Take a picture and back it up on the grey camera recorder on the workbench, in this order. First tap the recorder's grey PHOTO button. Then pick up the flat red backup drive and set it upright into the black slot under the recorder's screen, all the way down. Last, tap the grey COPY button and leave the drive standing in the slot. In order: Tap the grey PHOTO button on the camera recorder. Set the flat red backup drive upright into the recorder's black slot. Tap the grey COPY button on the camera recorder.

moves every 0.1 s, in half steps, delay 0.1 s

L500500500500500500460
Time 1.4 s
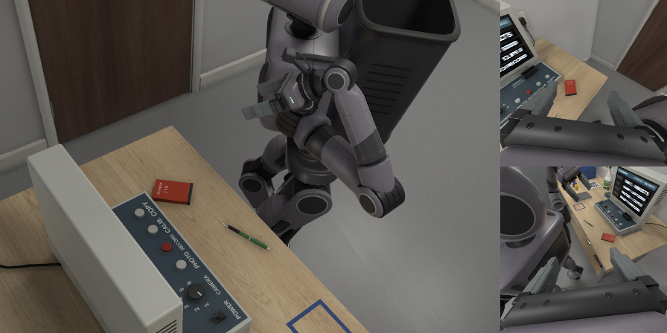C547 R496689584525557422408490463094e505712667 L524708490423559522535511593094e599731447

L496506491500496500460e493504498
L488514477500488497460e483510488
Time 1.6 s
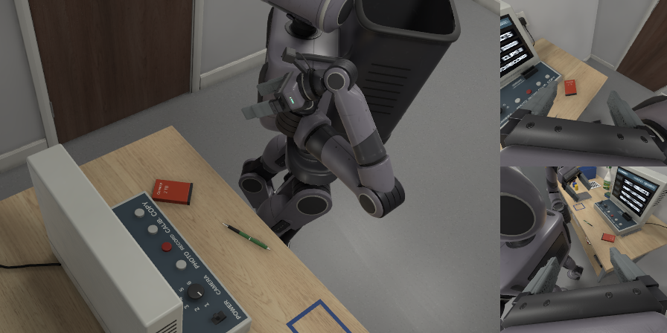C547 R496689584525557422408490463094e505712667 L524708490422559522534511593094e599731447

L479526458501480494500e488512494
L472534441501472492460e497512500
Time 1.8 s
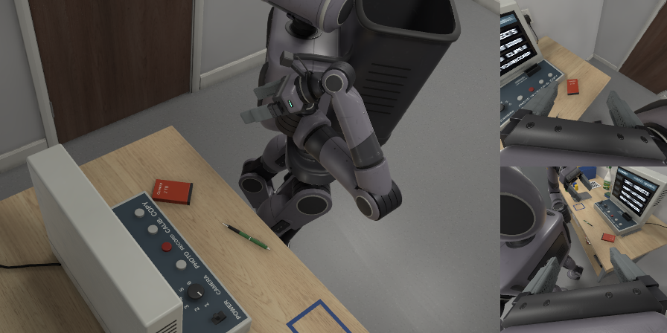C547 R496689584525557422408490463094e505712667 L522710487422560518529510595076e597732446

L465542426503464490460e493516498
L460550415502458489460e500512500
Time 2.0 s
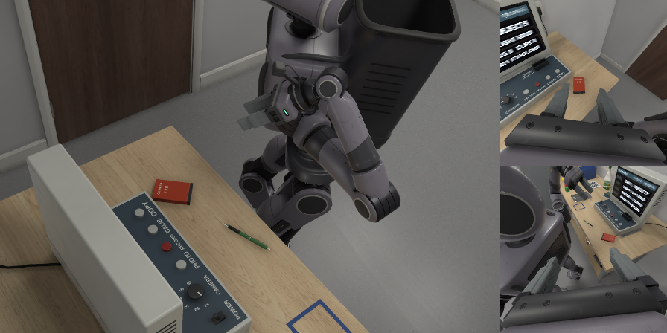C547 R496689584525557422408490463094e505712667 L519714480423563510519508598037e597733445

L456552411502456489478e506500505
L459554408503454488500e496498498
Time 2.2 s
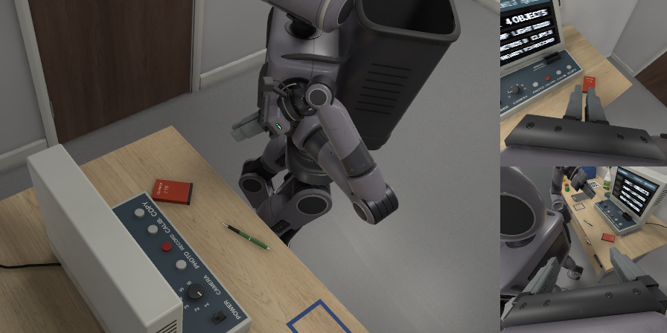C547 R496689584525557422408490463094e505712667 L514719471425566499504507600000e596735445

L459554408504454489500e495492496
L459552411504454492500e502482499
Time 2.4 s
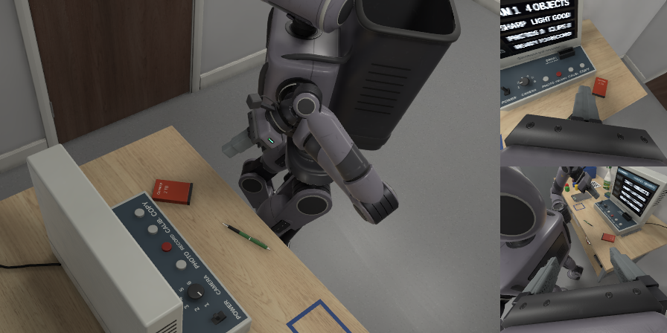C547 R497689584525557422408490463094e505712667 L509725462429569488488505599000e596735445

L462552411504454492500e496470498
L462552411504454492500e486466488
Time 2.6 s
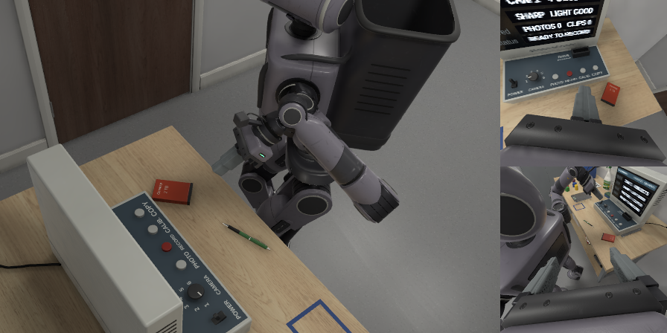C547 R496689584525557422408490463094e505713667 L505730453433571478472504596000e596733445

L459554411504454492500
L460554413505454494500
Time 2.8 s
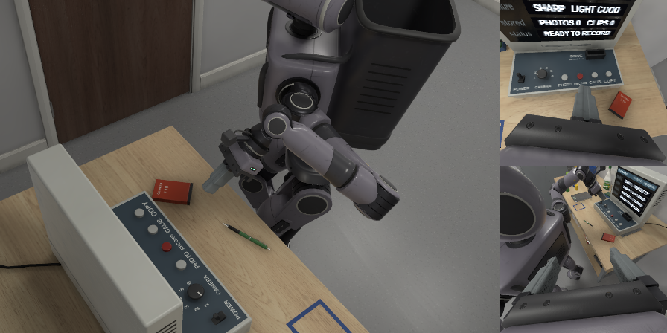C547 R496689584525557422408490463094e505712667 L500736443440574470457503590000e595730444

L462552416506456495500e463462480
L467554422506460495500
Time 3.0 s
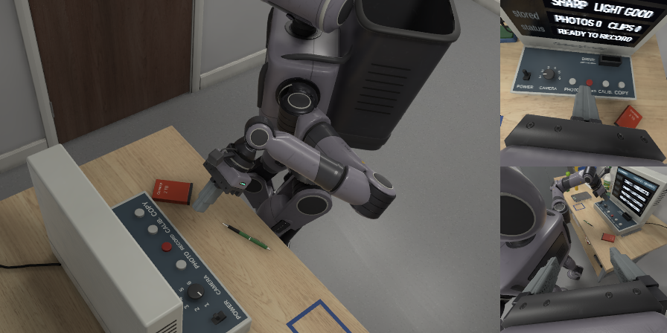C547 R496689584525557422408490463094e505712667 L496741434447576462443501582000e591726442

L471556434505468496500
L473560447503476498500
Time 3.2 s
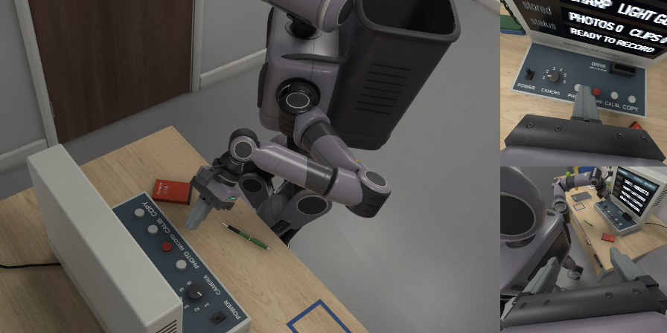C547 R496689584525557422408490463094e505712667 L492747426454578458432500574000e587723440

L480558460502484499500
L487554475502490499500
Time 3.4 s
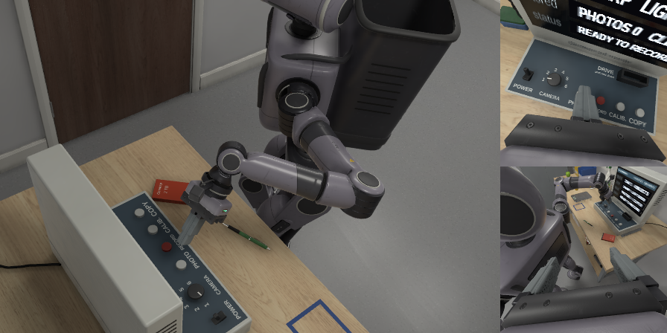C547 R496689584525557422408490463094e505712667 L489753421458579456427500568000e583722438

L492544486
L494534492
